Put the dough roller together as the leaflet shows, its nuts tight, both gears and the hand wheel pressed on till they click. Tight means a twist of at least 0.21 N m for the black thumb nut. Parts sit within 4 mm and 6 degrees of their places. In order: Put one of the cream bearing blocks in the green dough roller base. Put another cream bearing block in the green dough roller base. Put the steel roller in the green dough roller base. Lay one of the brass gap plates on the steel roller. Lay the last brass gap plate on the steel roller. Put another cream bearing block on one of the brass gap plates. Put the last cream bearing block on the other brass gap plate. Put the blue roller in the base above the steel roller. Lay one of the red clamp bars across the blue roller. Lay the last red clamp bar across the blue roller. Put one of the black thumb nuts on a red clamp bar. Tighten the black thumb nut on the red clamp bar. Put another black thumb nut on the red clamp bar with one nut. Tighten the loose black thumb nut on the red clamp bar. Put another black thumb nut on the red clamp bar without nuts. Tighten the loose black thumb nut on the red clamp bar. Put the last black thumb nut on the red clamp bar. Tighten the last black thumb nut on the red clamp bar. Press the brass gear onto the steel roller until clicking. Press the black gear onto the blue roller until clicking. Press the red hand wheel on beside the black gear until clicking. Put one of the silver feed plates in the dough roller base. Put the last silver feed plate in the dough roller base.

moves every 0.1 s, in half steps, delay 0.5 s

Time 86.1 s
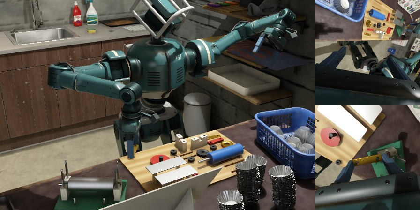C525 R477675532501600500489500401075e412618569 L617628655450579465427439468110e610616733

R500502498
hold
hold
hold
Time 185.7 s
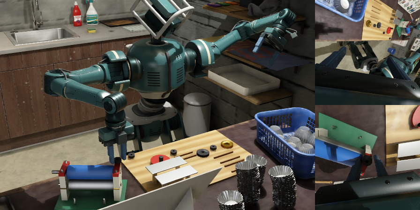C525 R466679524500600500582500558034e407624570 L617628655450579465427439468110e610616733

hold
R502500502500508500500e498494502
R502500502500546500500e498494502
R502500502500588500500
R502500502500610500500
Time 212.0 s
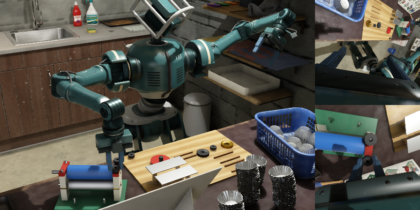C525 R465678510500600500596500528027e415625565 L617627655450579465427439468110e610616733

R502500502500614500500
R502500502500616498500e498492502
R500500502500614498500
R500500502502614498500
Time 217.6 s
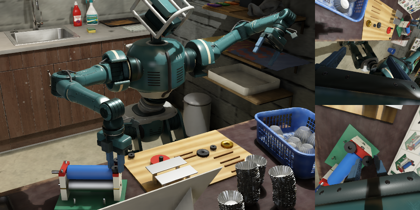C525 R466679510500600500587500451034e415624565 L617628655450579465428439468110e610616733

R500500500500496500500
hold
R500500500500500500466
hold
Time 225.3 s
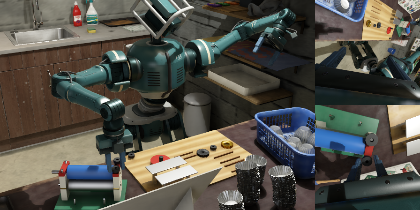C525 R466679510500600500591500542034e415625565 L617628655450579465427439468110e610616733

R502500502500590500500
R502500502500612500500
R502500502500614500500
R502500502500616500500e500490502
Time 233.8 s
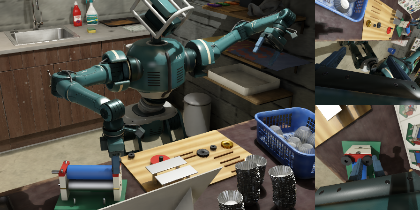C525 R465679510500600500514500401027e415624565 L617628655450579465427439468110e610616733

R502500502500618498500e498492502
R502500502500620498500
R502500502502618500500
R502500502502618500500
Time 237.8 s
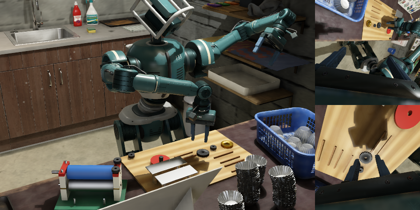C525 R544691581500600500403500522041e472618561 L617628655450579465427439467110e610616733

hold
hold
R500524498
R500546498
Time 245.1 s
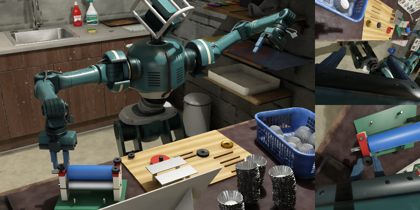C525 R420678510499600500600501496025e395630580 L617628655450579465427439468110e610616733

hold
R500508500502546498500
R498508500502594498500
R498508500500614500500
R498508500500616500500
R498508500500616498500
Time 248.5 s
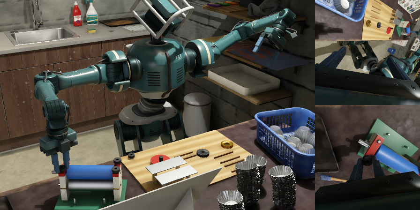C525 R421679510499600500573501568025e395630580 L617628656450579465427439468110e610616733

R500498500500500500500
R500496500500474500500
R500494500500430500500
R500496502500398500500
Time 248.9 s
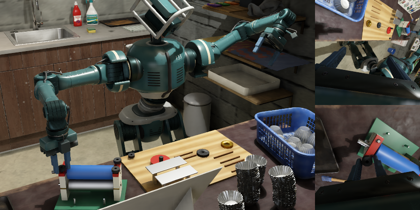C525 R421680510499600500574501567034e394631580 L617628655450579465427439467110e610616733

R500498502500388500500e500494500
R498498502500386500500
R498496500500386500500
R498498500500386500500
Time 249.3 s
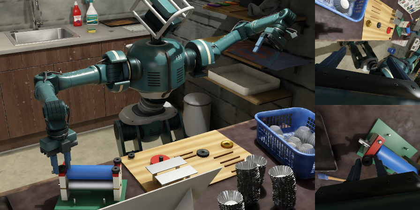C525 R421679510499600500564500577034e394630580 L617628655450579465427439468110e610616733

R500500500500386500500
R500500500500388500500
R500498500500386500500
R500500500498386500500e500494500
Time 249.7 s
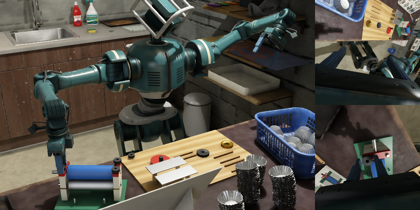C525 R421678511500600500475500597034e394630580 L617628655450579465428439468110e610616733

R500500500498386500500
R500500500500386500500
R500500500500386500500
R500500500500386500500
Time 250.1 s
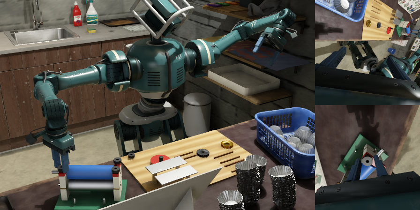C525 R420678511500600500411499546034e394631580 L617628655450579465427439468110e610616733

R498500500500386500500
R500500500500386500500
R500500500500386500500e502496498
R500502500500386500500
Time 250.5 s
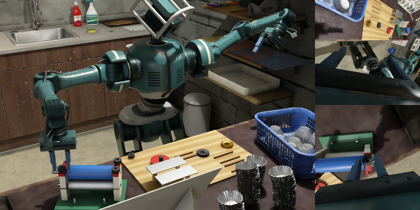C525 R421678511500600500403500475034e394630580 L617627655450579465427439468110e610616733

R500500500498386500500
R500500500500386500500
R500500500500386500500
R500500500500386500500
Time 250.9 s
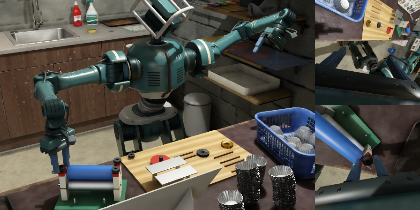C525 R420678511500600500455500411034e394631580 L617628655450579465427439468110e610616733

R500500500500388500500e500494502
R500500500500386500500
R502498500500386500500
R500500500500410500500
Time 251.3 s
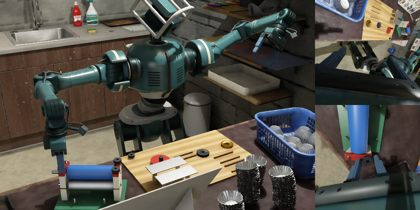C525 R420678511500600500537500407034e394631580 L617628655450579465427439468110e610616733

R500502500500456500500
hold
hold
R500500500500500500466
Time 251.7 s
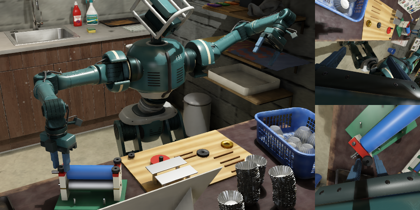C525 R421678511500600500594500466034e394630580 L617628655450579465427439468110e610616733

hold
hold
hold
R500500500500508500500
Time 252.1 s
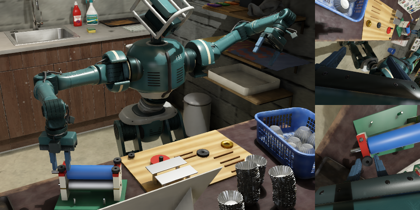C525 R421678511500600500600500495034e394631580 L617628655450579465427439468110e610616733

R500500500500548500500
R500500500500590500500
R500500500500608500500
R500500500500614500500
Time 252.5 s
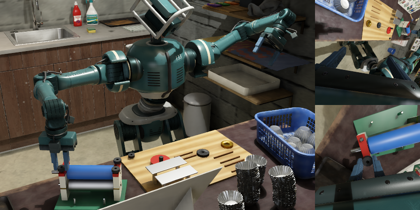C525 R420678511500600500600500496025e394631580 L617628655450579465427439468110e610616733

R500500500500614500500e502494498
R500500500500614500500
R500500500500614500500
R500500500500614500500
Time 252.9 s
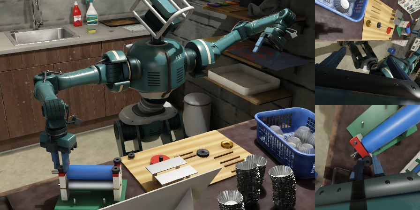C525 R420678511500600500588500453025e394631580 L617628655450579465427439468110e610616733

R500500500500614498500
R498500500500614498500
R498500502502614500500e500494502
R500500502502616500500
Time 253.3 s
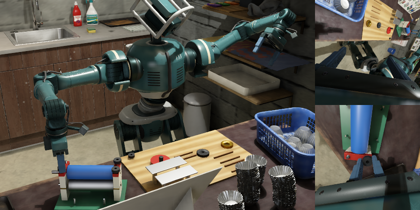C525 R421678511499600500524500403025e394630580 L617628655450579465428439468110e610616733

R500500502502616500500
R500500502502612498500
R500500502500614498500
R500500502500614498500
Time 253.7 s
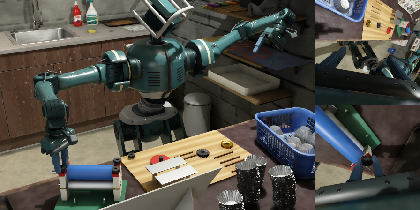C525 R421678511500600500444499417025e394631580 L617628655450579465427439467110e610616733

R500500502502614498500
R500500502502614498500e502494498
R500500502500614498500
R500500502500614500500
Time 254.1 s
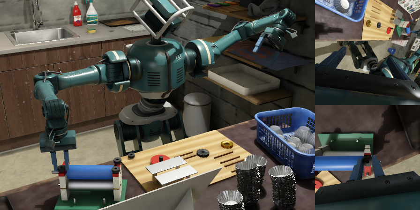C525 R420679510499600500401499488025e394630580 L617628655450579465427439467110e610616733

R500500502500614498500
R502500502500614498500
R502500502500614500500
R502500502502614500500
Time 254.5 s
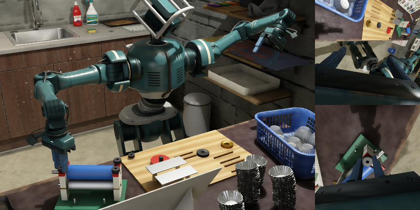C525 R420679511499600500433500574025e394630580 L617628655450579465428439468110e610616733

R502500500502614498500e500496502
R502500500500604500500
R502500500500568500500
hold
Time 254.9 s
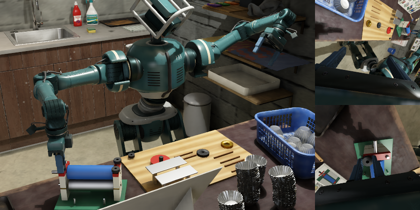C525 R420679511499600500500500600025e394630580 L617628655450579465427439468110e610616733

hold
hold
R500500500500500498514
R502500500500500500509
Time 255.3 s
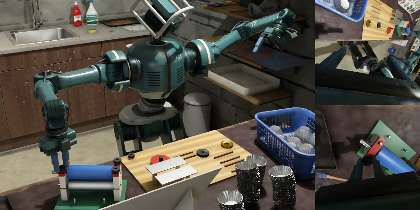C525 R420679511499600500571501571025e394630580 L617628655450579465427439468110e610616733

R502500500500500500500
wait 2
R500500500
R498500500500474500500
R498500500500430500500
R500500500500398500500
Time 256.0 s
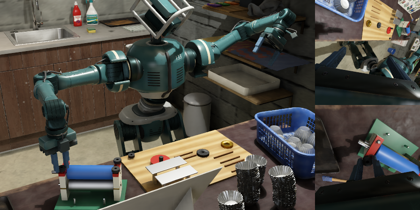C525 R420679511499600500574500567025e394630580 L617627655450579465427439468110e610616733

R500500500500388500500
R500500500500386500500e500492502
R500500500500386500500
R500498500498388500500
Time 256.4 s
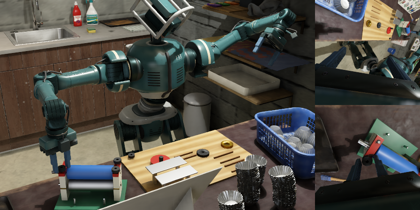C525 R421679511500600500569500573034e394630580 L617628655450579465427439468110e610616733

R500500500498386500500
R500500500500386500500
R500500500500386500500
R500500500500386500500
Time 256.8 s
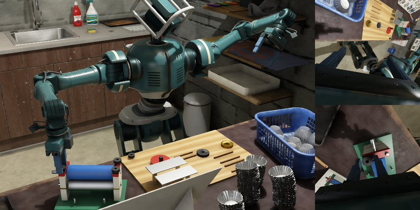C525 R420679511500600500496500600034e394630580 L617628655450579465427439468110e610616733

R500502500498386500500
R500500500498388500500
R500500500500386500500e500494502
R500500500500386500500
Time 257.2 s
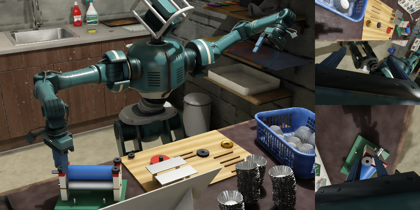C525 R420679511500600500423500564034e394630580 L617628655450579465427439468110e610616733

R500500498498386500500
R500500500500386500500
R500500500500386500500
R500500500500388500500
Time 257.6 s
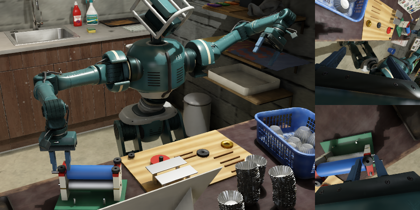C525 R420679511500600500401500485034e394631580 L617628655450579465427439468110e610616733

R500500500498386500500
R500500500498384500500e500496500
R500500500500386500500
R500500500500386500500
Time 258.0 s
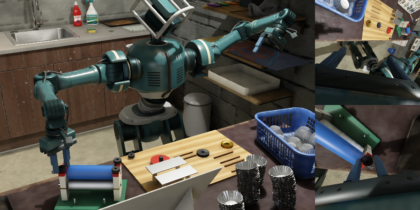C525 R420679511500600500455500410034e394631580 L617628655450579465427439468110e610616733

R500500500500386500500
R500500500500386500500
R500500500498386500500
R500500500498410502500
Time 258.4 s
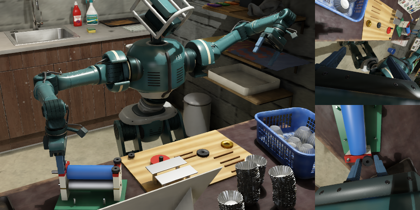C525 R420679511500600500527500404034e394631580 L617628655450579465427439468110e610616733

R500500500500456502500
hold
hold
hold
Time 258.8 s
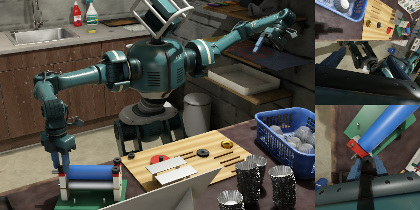C525 R420678511500600500590500456034e394631580 L617628655450579465427439468110e610616733

R500500500500500498466
hold
R500500500500500500500
R500500500
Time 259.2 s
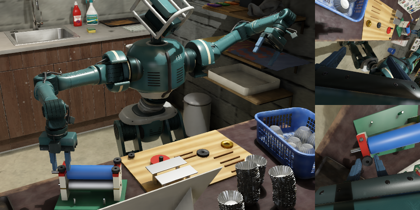C525 R420679511499600500600501496034e394631580 L617628655450579465427439468110e610616733

R500500500500526500500e499492504
R500500500500570500500
R500500500500602500500
R500500500500614500500
R500500500500614500500
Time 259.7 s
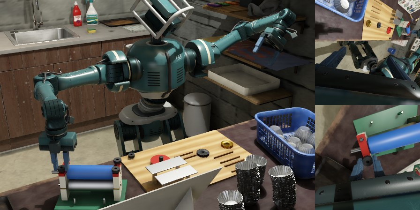C525 R420679511500600500600500496025e394631580 L617628655450579465427439468110e610616733

R500500500500614500500
R500500500502614500500
R500500500502614500500e502494500
R500500500500614500500
